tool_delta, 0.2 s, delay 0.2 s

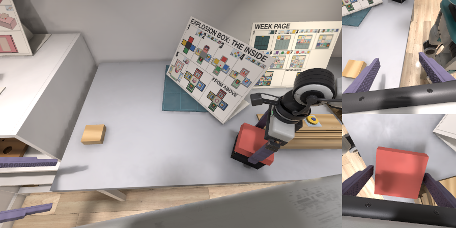R 295 476 225, 1 100 0, 45 0 89, 128. L -310 409 81, 72 65 24, 31 0 -95, 100. Base. Head -10 54. Camera 565, 0 81 59, 100 0 0

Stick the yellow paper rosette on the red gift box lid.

R486518459500501509460 L500500500500500500500 B500500500 E500500
